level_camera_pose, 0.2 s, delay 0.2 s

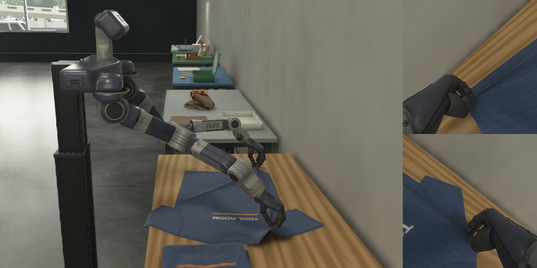R 255 716 1329, 2 100 0, 100 -2 -4, 0, tips 17 45 121, 21 60 125, 4 58 125, -12 54 122, -28 56 109. L 276 715 1929, 3 100 0, -100 3 3, 0, tips 16 -44 122, 21 -60 126, 4 -58 124, -12 -54 122, -28 -56 109. Base. Camera 1572, 0 28 96, 100 -1 0
R564679582502600500600498496000t500500500i500500500m500500500r500500500l500500500 L569679732503600500400503503000t500500500i500500500m500500500r500500500l500500500 B500500500

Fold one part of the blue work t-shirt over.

R565667585512599500599488497000t501520490i499484494m500494497r500499500l501499500 L569667735512599500401512503000t502479490i499517494m500506497l501501500
